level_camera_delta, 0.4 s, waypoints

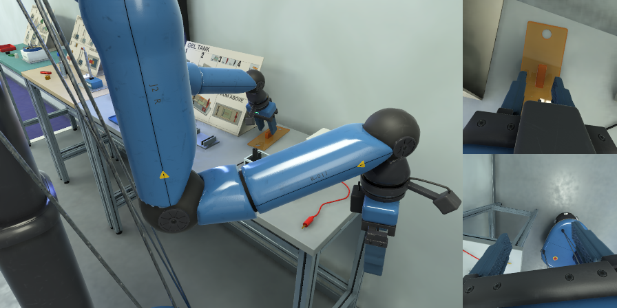R 244 458 431, 12 99 2, -42 6 -91, 94. L 116 573 1108, 26 91 33, 79 0 -61, 42. Base. Camera 619, -1 52 85, 100 3 0

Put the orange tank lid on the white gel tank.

R500500500 L507520507500499500500 B500500500
